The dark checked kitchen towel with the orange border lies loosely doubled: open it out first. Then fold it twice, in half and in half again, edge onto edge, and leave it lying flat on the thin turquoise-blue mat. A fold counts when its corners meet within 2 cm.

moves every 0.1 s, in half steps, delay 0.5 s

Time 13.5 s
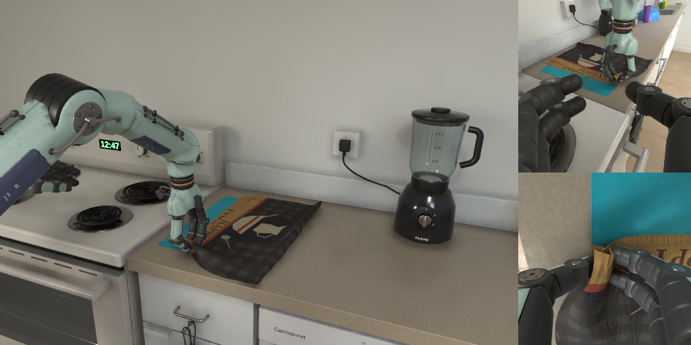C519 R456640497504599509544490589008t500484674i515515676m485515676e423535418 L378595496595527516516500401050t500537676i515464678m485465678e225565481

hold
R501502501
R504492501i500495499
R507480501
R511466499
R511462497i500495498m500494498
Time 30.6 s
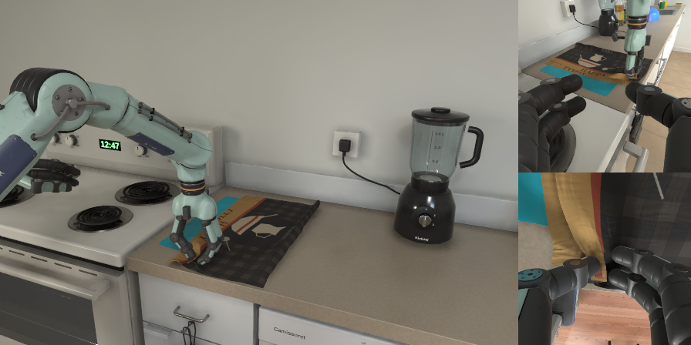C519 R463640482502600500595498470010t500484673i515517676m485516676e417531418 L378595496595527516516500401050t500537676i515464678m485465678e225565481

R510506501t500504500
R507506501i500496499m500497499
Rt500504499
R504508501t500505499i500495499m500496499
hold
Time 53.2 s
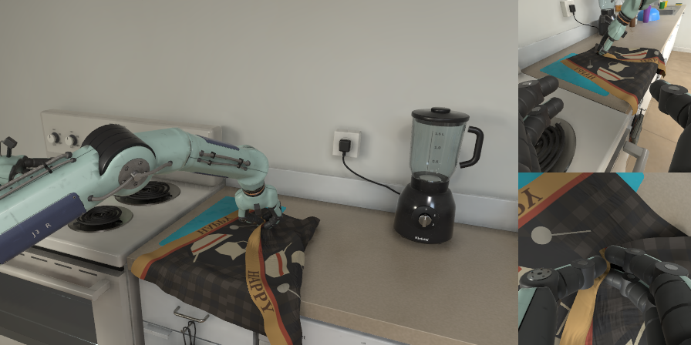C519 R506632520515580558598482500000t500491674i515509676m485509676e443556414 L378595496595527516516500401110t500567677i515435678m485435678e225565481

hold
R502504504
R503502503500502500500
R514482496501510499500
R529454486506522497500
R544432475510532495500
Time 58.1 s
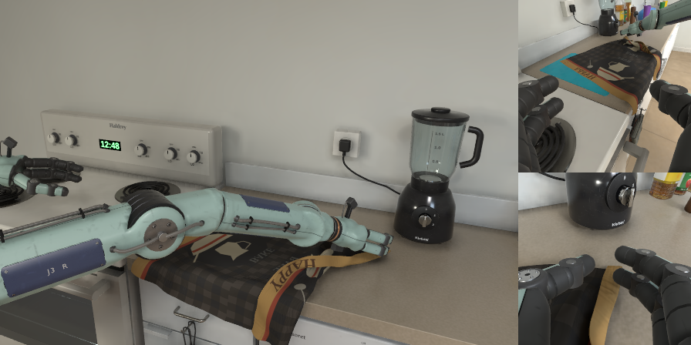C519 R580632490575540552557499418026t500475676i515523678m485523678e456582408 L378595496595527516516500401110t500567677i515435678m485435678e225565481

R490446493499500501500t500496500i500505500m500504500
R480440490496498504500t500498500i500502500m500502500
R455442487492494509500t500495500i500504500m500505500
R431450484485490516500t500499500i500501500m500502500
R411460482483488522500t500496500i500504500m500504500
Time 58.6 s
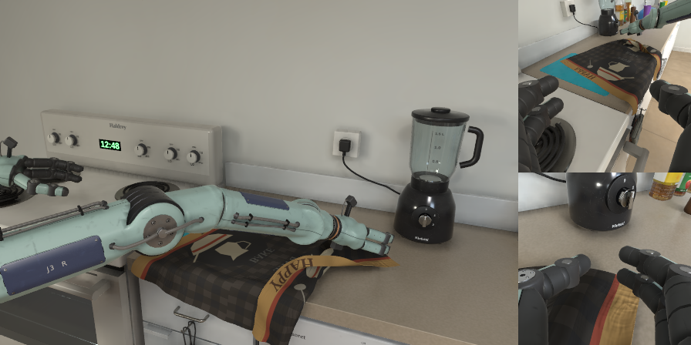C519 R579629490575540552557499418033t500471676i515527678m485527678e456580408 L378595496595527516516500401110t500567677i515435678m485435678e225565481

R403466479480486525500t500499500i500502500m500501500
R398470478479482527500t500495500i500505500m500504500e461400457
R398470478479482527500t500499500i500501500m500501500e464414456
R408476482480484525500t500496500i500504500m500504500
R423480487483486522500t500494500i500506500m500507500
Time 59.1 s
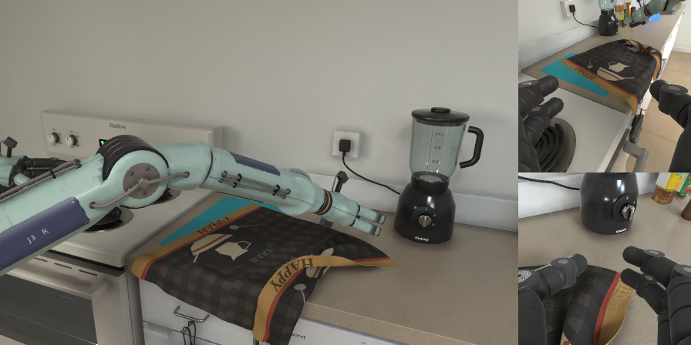C519 R565613486568551553562499421042t500467676i515531678m485532678e449551402 L378595496595527516516500401110t500567677i515435678m485435678e225565481

R454490494489490515500t500490500i500510500m500510500
R484500497i500509500m500509500
Rt500495500
R503504503
Ri500501500m500501500
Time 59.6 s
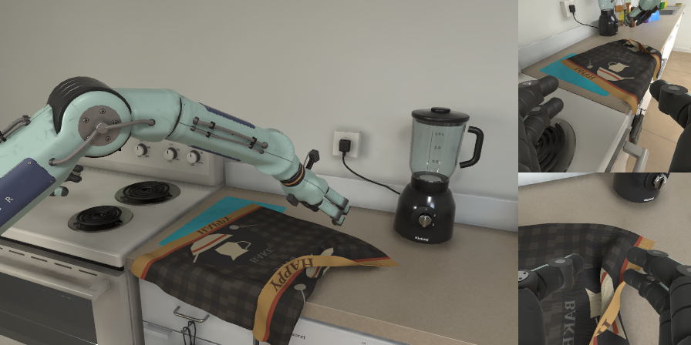C519 R541606480550570551572500430051t500463677i515536678m485536678e441533395 L378595496595527516516500401110t500567677i515435678m485435678e225565481

Rt500499500
hold
R501504501
hold
hold
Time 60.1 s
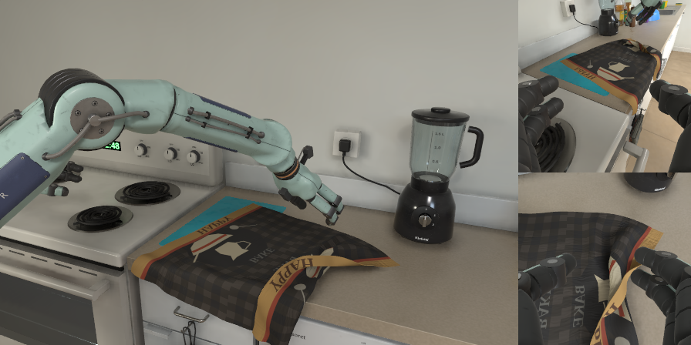C519 R537606480545574550574501432070t500453677i515545678m485545678e439530393 L378595496595527516516500401110t500567677i515435678m485435678e225565481

hold
R499518513497498500500t500503500i500497500m500497500
R498534526492498500500t500507500i500493500m500493500
R498550538489498501500t500510500i500490500m500490500
R497554545486496501500t500511500i500489500m500489500
R496556543486496501500t500502500i500499500m500498500
R495556544486496501500t500506499i500496499m500495499
R495558544486496501500t500502500i500497500m500497500
R496556543486496501500t500501500i500499500m500498500
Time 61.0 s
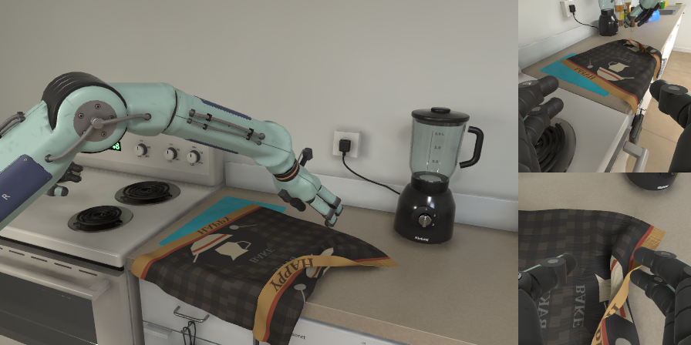C519 R537610482544576548575499433062t500457677i515541678m485541678e440535399 L378595496595527516516500401110t500567677i515435678m485435678e225565481

R498554538487498499500t500505499i500495499m500495499
R497552533490498499500t500502500i500498500m500498500
R498544523494498500500t500502500i500498500m500498500
R502536513t500506499i500495499m500495499
R503532506t500500501i500500501m500500501
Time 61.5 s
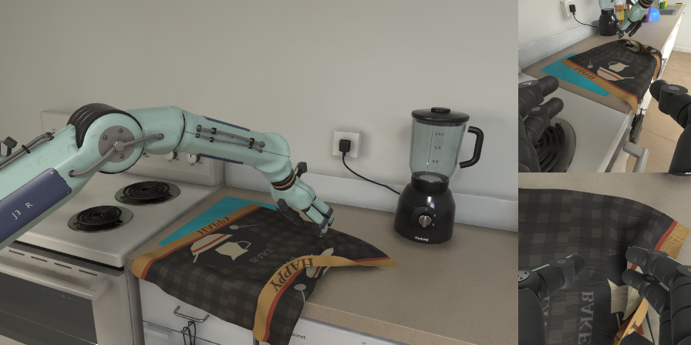C519 R535623492542581541577492436045t500466676i515534678m485533678e441546410 L378595496595527516516500401110t500567677i515435678m485435678e225565481

R503530503i500500501m500501501
R501520501t500497501
Rm500501500
hold
hold
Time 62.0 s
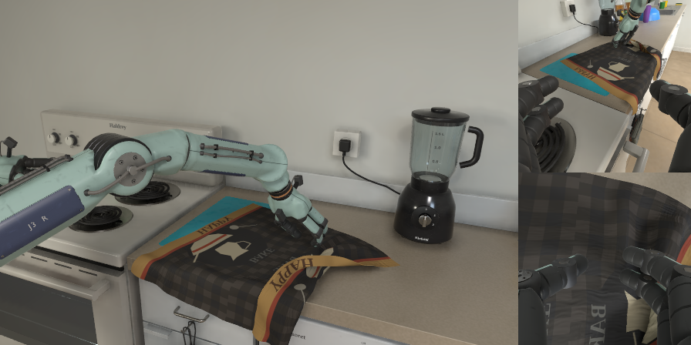C519 R535634498541584535578488439038t500469676i515530678m485530678e441559418 L378595496595527516516500401110t500567677i515435678m485435678e225565481

hold
R503510503
R503516503
R502518504
R502514504
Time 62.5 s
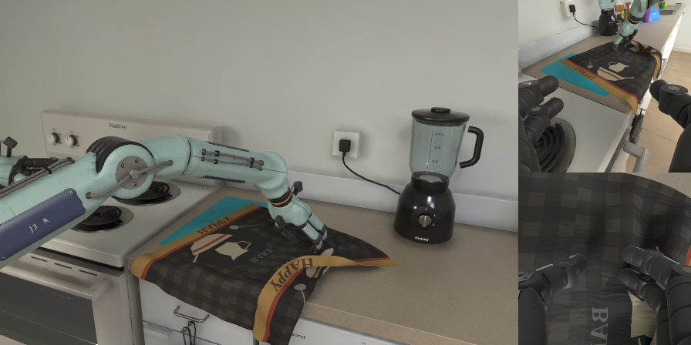C519 R535638498541584535578488439039t500468677i515530678m485530678e441560418 L378595496595527516516500401110t500567677i515435678m485435678e225565481

Rt500499500
hold
hold
R498512520503494497500
R493510537505490494500
R492510547507488493500t500498501
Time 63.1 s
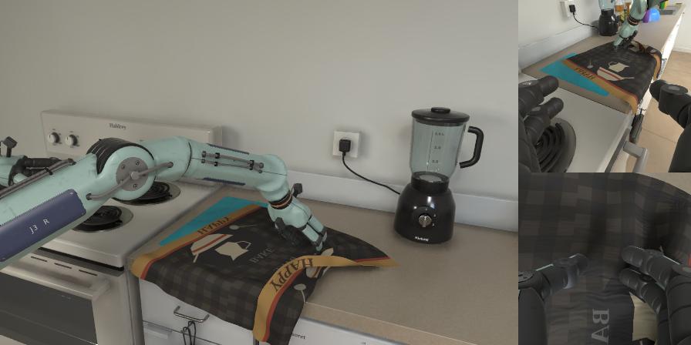C519 R535639499541584536578488439039t500469676i515530678m485531678e442561418 L378595496595527516516500401110t500567677i515435678m485435678e225565481

R490510550507488493500
R490510547508486491500t500497501
R488510549510486492500
R488510546510486492500
R487510547510488492500t500496501
R484512548510488492500
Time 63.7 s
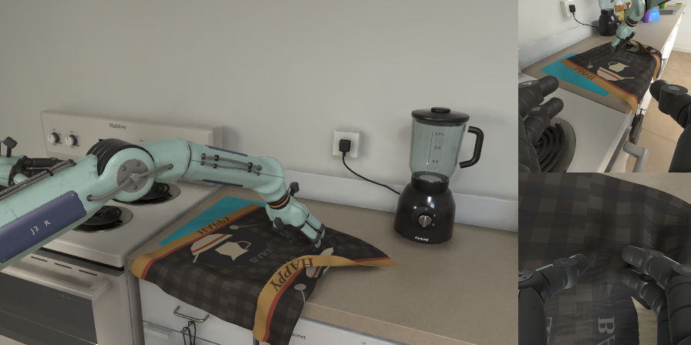C519 R533639505542581541581486443039t500469676i515530678m485531678e441563419 L378595496595527516516500401110t500567677i515435678m485435678e225565481

R484512548510486492500
R482510546510486492500
R482510546510486492500
R481510548510486492500t500496501
R482510543508486494500
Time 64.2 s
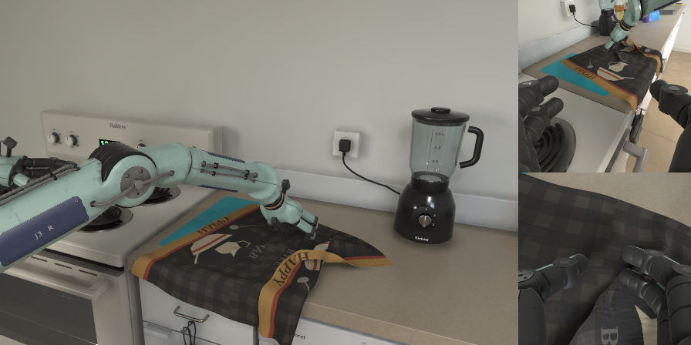C519 R530639515543574551586485451039t500469676i515530678m485531678e442564420 L378595496595527516516500401110t500567677i515435678m485435678e225565481

R487510529506492497500m500499499
hold
hold
hold
hold
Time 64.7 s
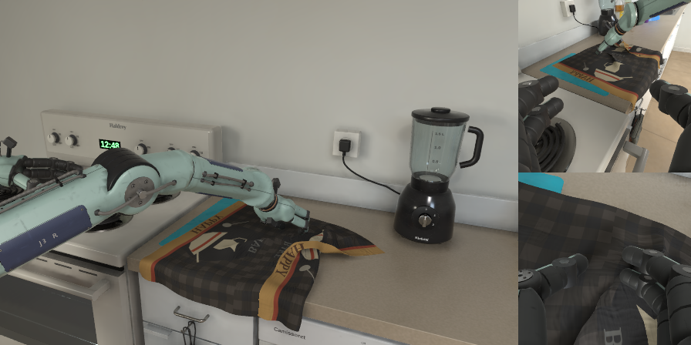C519 R525639528540566563590482461040t500468677i515530678m485531678e443569420 L378595496595527516516500401110t500567677i515435678m485435678e225565481

Rt500496500
R500504506m500500501
R500488506
R500468500t500495501i500503500m500503501
R499448475497500503500t500498500
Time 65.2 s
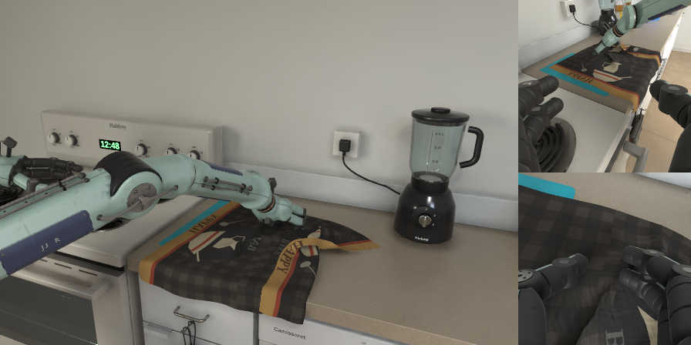C519 R524639530539564566591482462040t500468677i515530678m485530677e444569420 L378595496595527516516500401110t500567677i515435678m485435678e225565481

R496442445496502507500t500500499m500504500
R496446418496506510500t500498500i500505500m500505500
R495456404494508513500t500499500i500502500m500503500
R494462397492508515500t500496500i500505499m500504499
R494462397492506515500t500499500i500502500m500501500
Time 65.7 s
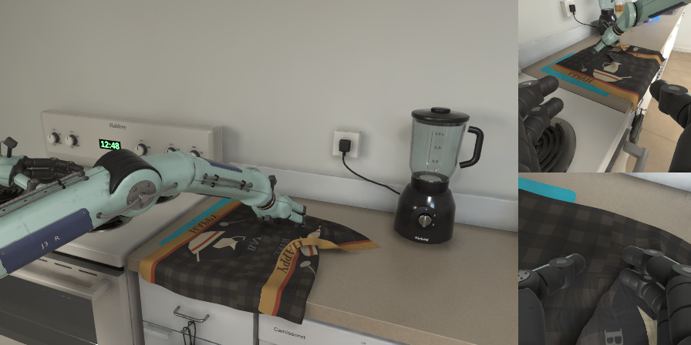C519 R524636530539564566591482463044t500464677i515531678m485531678e443567419 L378595496595527516516500401110t500567677i515435678m485435678e225565481

R494460397492506512500t500496500i500505500m500504500
R494460397492508512500t500498500i500502500m500502500
R494460397491508513500t500495500i500505500m500505500
R494460397491508513500t500499500i500501500m500502500
R495462395491508513500t500496500i500504500m500505500
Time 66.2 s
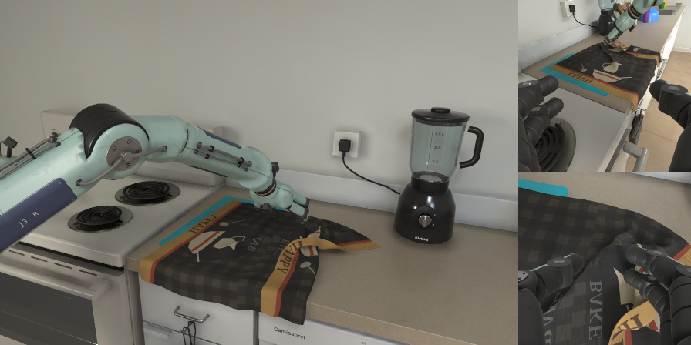C519 R522621506536571561590489458053t500461677i515537678m485537678e442539401 L378595496595527516516500401110t500567677i515435678m485435678e225565481

R494462400492508512500t500498500i500502500m500502500e481450426
R494466411492508512500t500495500i500505500m500505500e481458434
R497474429493506510500t500493500i500508500m500507500e482468451
R498488460t500490500i500510500m500510500
Rt500490500i500510500m500510500
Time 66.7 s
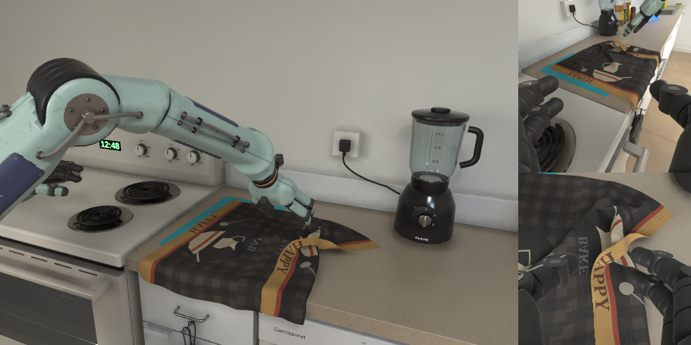C519 R520610478533578554588496452061t500457676i515541678m485541678e437523384 L378595496595527516516500401110t500567677i515435678m485435678e225565481

hold
Rt500497500
Rt500501500i500500499m500499500
R500516503492498503500t500505500i500496500m500496500
R499536501482496508500t500508500i500492500m500492500
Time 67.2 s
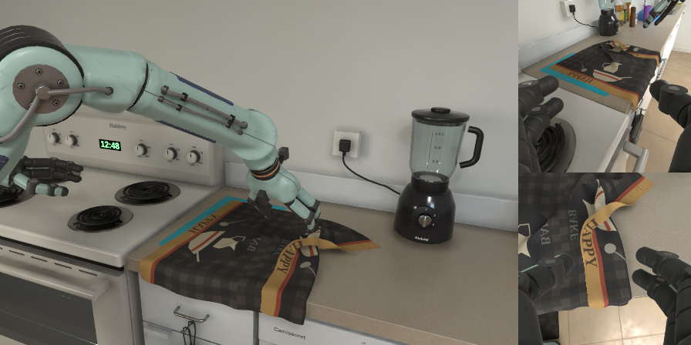C519 R519603460530582549585500448077t500450677i515549678m485549678e434517374 L378595496595527516516500401110t500567677i515435678m485435678e225565481

R499556501472492513500t500510500i500490500m500490500
R497568500465490514500t500501500i500499500m500499500
R497574500461490516500t500504500i500497500m500497500
R496578502461490516500t500502500m500498500
R497576503465490517500t500505500i500495500m500495500
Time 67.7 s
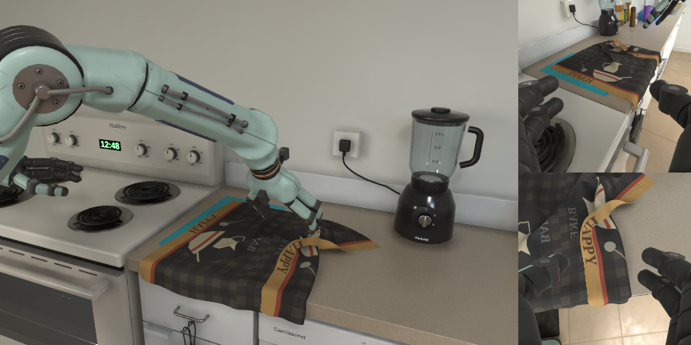C519 R519604460529583547586499449086t500445677i515554678m485554678e434517375 L378595495595527516516500401110t500567677i515435678m485435678e225565481

R499574501468490517500t500504500i500495500m500495500
R500564500475492513500t500505500
R499550501485496508500t500501500i500499500m500499500
R499538501i500499500m500499500
R500532500
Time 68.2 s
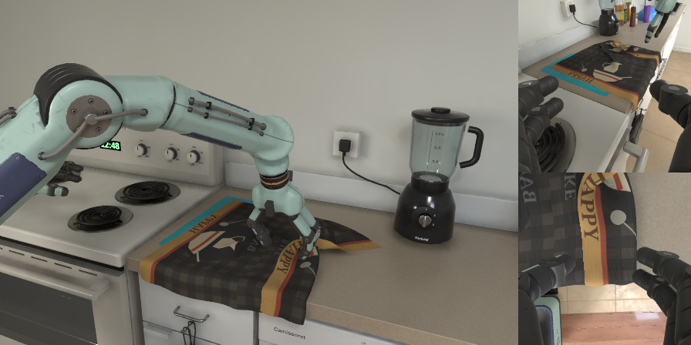C519 R517623459512597519590497458070t500454677i515546678m485546678e442535395 L378595496595527516516500401110t500567677i515435678m485435678e225565481

R501524501
hold
hold
hold
hold
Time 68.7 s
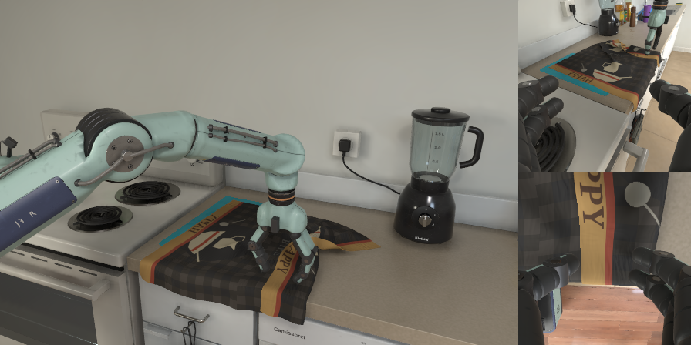C519 R516636458504600505593498462063t500457677i515542678m485542678e446547403 L378595496595527516516500401110t500567677i515435678m485435678e225565481

R502504504
R502510504
R501516501
R501518501
R501512501
R500508503
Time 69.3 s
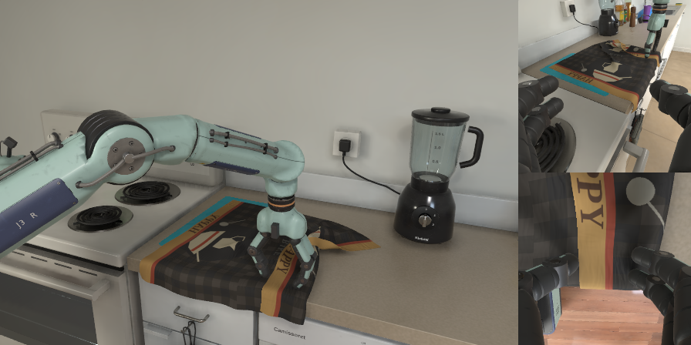C519 R516638458504600505593498462063t500457677i515542678m485542678e446547403 L378595496595527516516500401110t500567677i515435678m485435678e225565481

hold
hold
R503508503t500501500i500499500m500499500
R506510500500500500500t500505500i500495500m500496500
R508510500m500495500
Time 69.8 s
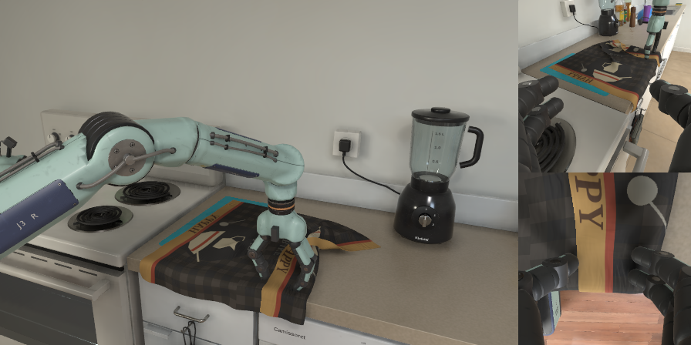C519 R516640458504600505593498462062t500457677i515542678m485542678e446547403 L378595496595527516516500401110t500567677i515435678m485435678e225565481

R508510500t500505500i500495500m500495500
R508510500499500499500t500505500i500495500m500495500
R508510500t500502500i500498500m500499500
R508510500t500507499i500495499m500495500
R510510498t500512497i500492498m500492498
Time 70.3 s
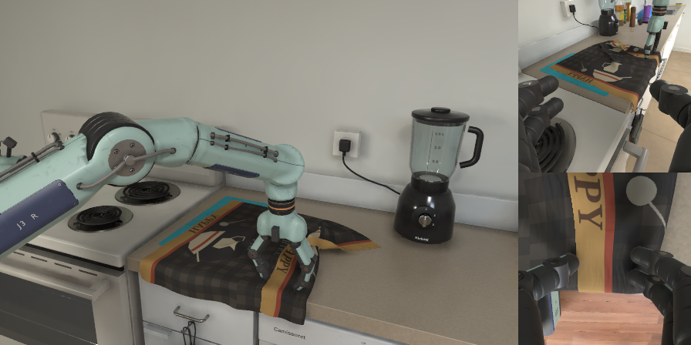C519 R517640458504600505593498462057t500459677i515539678m485539678e447548403 L378595496595527516516500401110t500567677i515435678m485435678e225565481

R510510498t500513497i500491498m500491498
R508508500499500499500t500511498i500492499m500491499
R508506500t500508499i500494499m500493499
R508506500499500499500t500507499i500494499m500493499
R510506498t500506499i500495499m500494499
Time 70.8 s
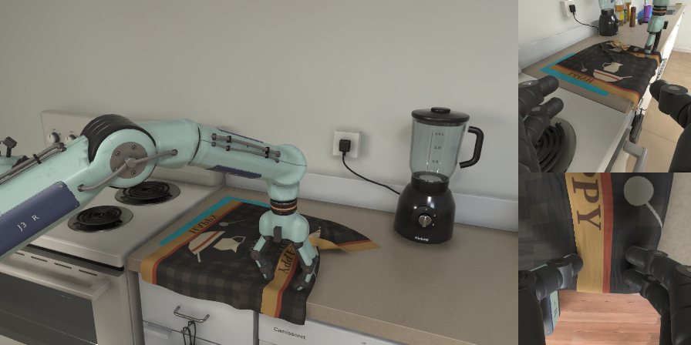C519 R518640457505600505593497462044t500466676i515532677m485534677e447549403 L378595496595527516516500401110t500567677i515435678m485435678e225565481

R508506500500500497500i500495500m500494500
R508506500498500496500t500505500i500496500m500495500
R507506498i500496500
R508506500t500505499i500496499m500495499
R510508498t500505499i500495499m500495499
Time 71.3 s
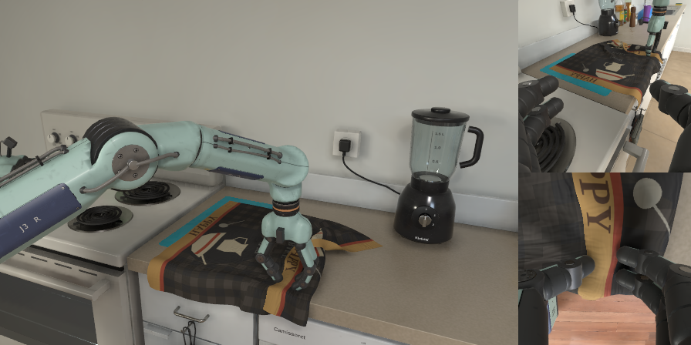C519 R520640457505600504593496462023t500478674i515522676m485524676e447550404 L378595496595527516516500401110t500567677i515435678m485435678e225565481

R510508498t500505499
R507508498i500496500m500496500
R508508500t500505499i500496500m500496500
R510508498
R510510498t500505499i500496500m500496499
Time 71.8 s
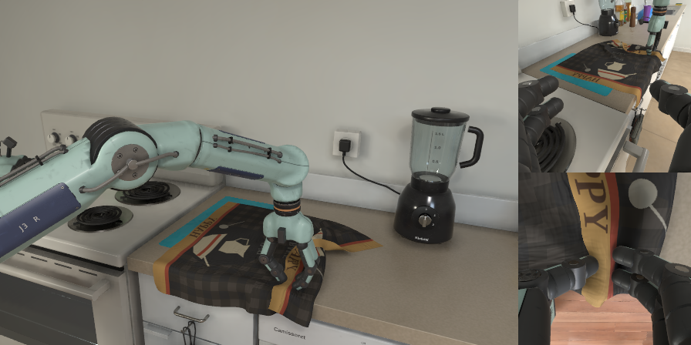C519 R521640456507600504593495462014t500482673i515518675m485519676e448550404 L378595496595527516516500401110t500567677i515435678m485435678e225565481

R507510498t500505499
Rt500505499m500496499
R504510501t500505499i500496499
Rt500505499
hold
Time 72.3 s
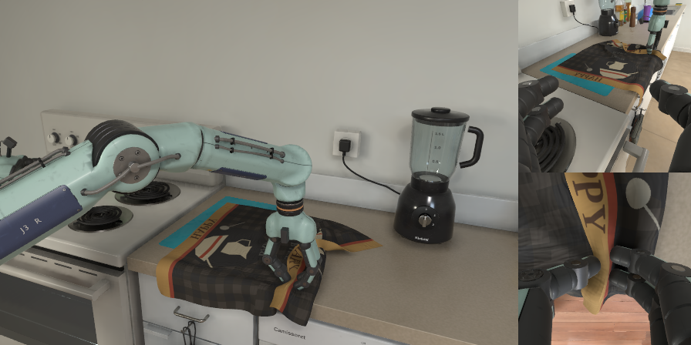C519 R523640455507600503592494462008t500485673i515514675m485515676e448551404 L378595496595527516516500401110t500567677i515435678m485435678e225565481

Rt500505499m500496500
R503508503
R509498502i500496499
R516484503t500505498i500495499m500495499
R520470505t500506498
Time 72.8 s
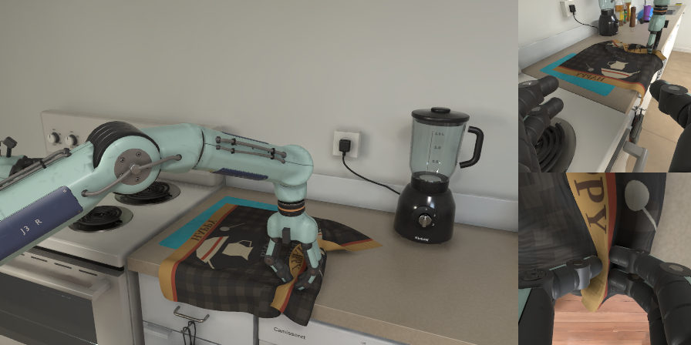C519 R523640455507600503592494462005t500487674i515513676m485514676e448551404 L378595496595527516516500401110t500567677i515435678m485435678e225565481

R522460506i500495499
R522464506m500495498
R520472505i500495499
R513484504t500507498
hold
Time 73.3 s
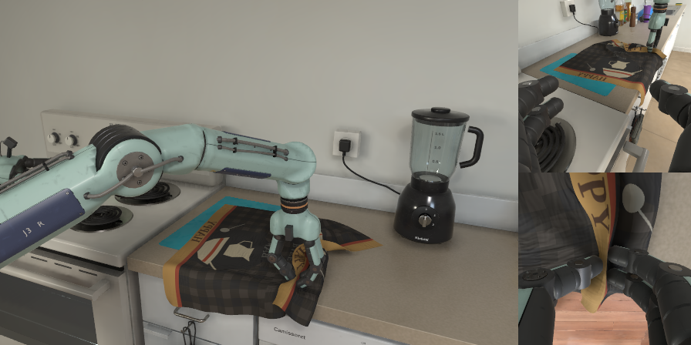C519 R526636455507600503593494462003t500487674i515512676m485513676e449553404 L378595496595527516516500401110t500567677i515435678m485435678e225565481

Ri500494498
Rt500507497m500494499
hold
hold
Rt500508497i500493498m500493498
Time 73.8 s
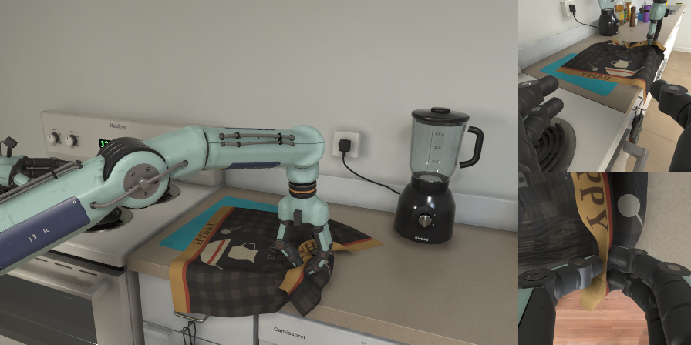C519 R529629456507600503592495462002t500487675i515512677m485513676e451558405 L378595496595527516516500401110t500567677i515435678m485435678e225565481

R504502504
hold
hold
Rt500509496
hold
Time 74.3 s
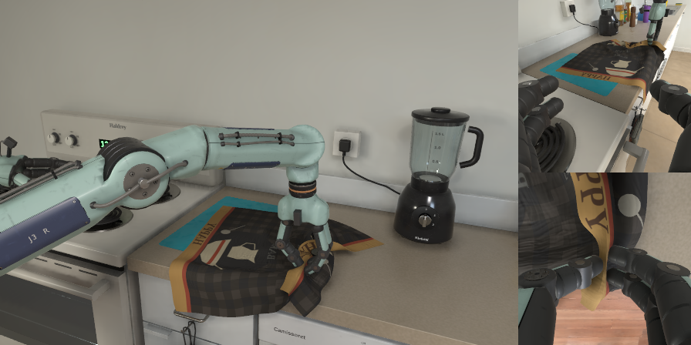C519 R529629456507600503593494462002t500487675i515511677m485512677e451558405 L378595496595527516516500401110t500567677i515435678m485435678e225565481

hold
hold
L517506499496496507500t500498500i500502500m500501500
L535512494491494516500t500495500i500505500m500504500
L550514489488490522500t500492500i500508500m500508500
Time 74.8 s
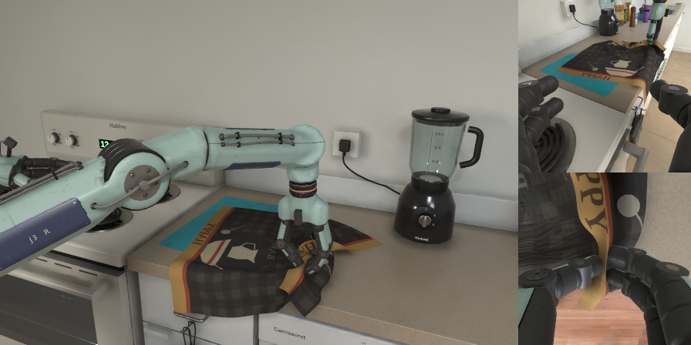C519 R529629456507600503593494462002t500487675i515511677m485512677e451559405 L378595496595527516516500401110t500567677i515435678m485435678e225565481

L555516487488488525500t500490500i500510500m500510500
L556514489487486526500t500491500i500511500m500511500e594410483
L556514489487486526500i500512500m500511500e594426483
L556516489489484527500t500495500i500512500m500512500e595442484
L557516487490484526500t500495500i500512500m500512500e598448481
L557514487490482526500t500493500i500512500m500512500e601454478
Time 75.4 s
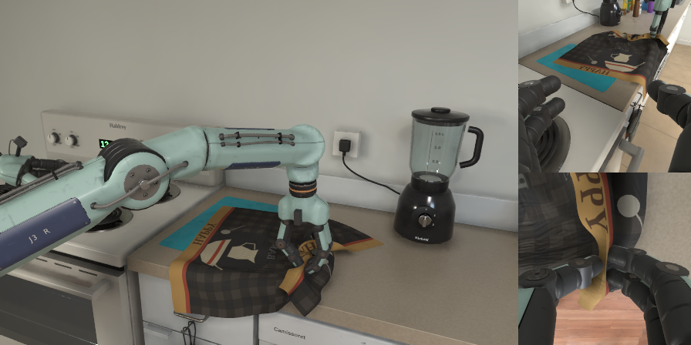C519 R529629456507600503592494462002t500487675i515511677m485512677e451558405 L386598494591538519522496402099t500561677i515440678m485440678e239550481

L557514487490482526500t500491500i500512500m500511500
L557516487491482524500t500490500i500512500m500511500
R502502504 L559518489491480524500t500489500i500511500m500512500
L560516487491480524500t500489500i500511500m500512500
L559516486494480524500t500488500i500505500m500511500
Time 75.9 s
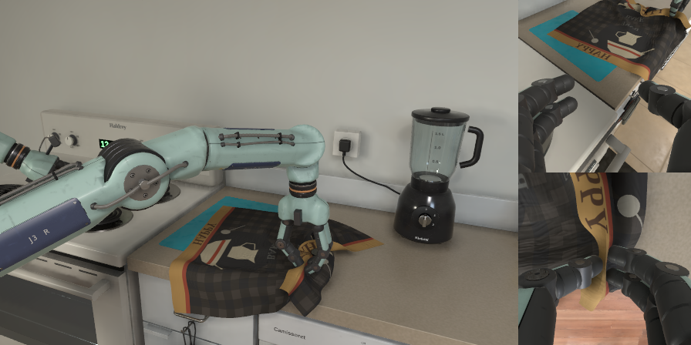C519 R529629456507600503593494462002t500487675i515511677m485512677e451558405 L400602490577559524536492407071t500551677i515458678m485457678e265536477

L557516487495478523500t500488500i500505500m500505500
L560518487495478523500t500489500i500504500m500504500
L560518487498478523500t500492498i500508498m500508498e610520459
L560520487500480521500t500499500i500501500m500501500
L557520487499480518500t500498500i500500501
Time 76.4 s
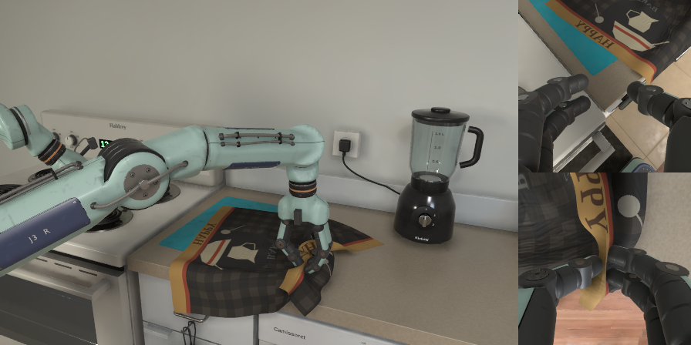C519 R529629456507600503593494462002t500487675i515511677m485512677e451558405 L414605487559575530551494414042t500537677i515473678m485473678e287533473

L556522489499482518500t500490497i500506498m500506498e599540450
L556528492499484516500t500500501i500499500m500499500e594548450
L555532493502486513500t500501501e588550448
L552534493502488510500
L549536493502492507500
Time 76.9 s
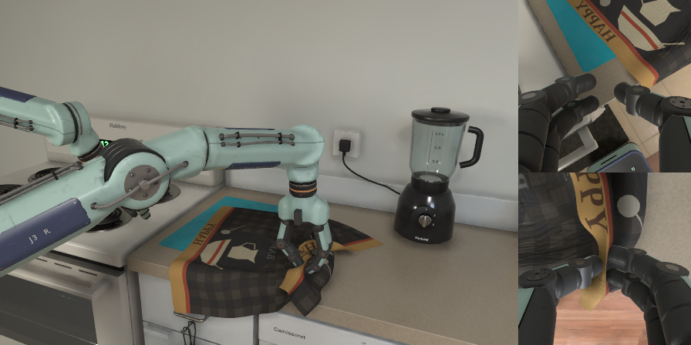C519 R529629456507600503592494462002t500487675i515511677m485512677e451558405 L430610483534587536568505426020t500524676i515481677m485482678e322540461

L547540496502496504500
L545542498
L544544499
L544544499
L540542498
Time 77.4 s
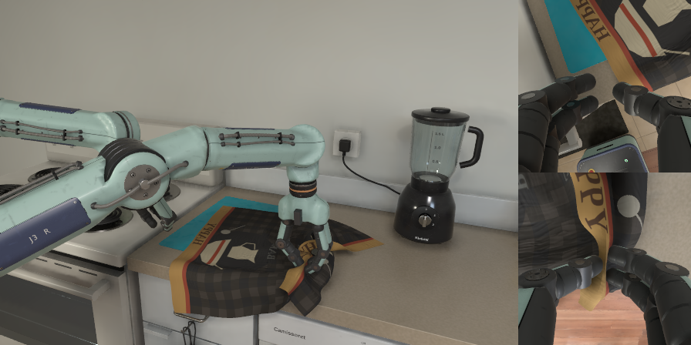C519 R529629456507600503592494462002t500487675i515511677m485512677e451558405 L443617480517590539575513436019t500522677i515480678m485480678e345555448

L534540498
L521536503501498499500
L513532504
L507530504
L506530503
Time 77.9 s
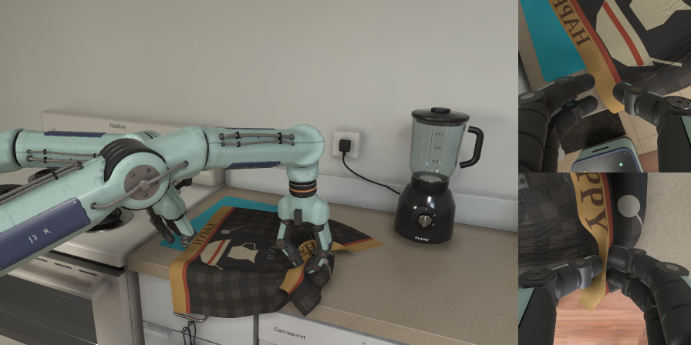C519 R529629456507600503593494462002t500487675i515511677m485512677e451558405 L454628479515591539576515437020t500522677i515479678m485480678e358571436

L504520504
hold
L503502503
hold
hold
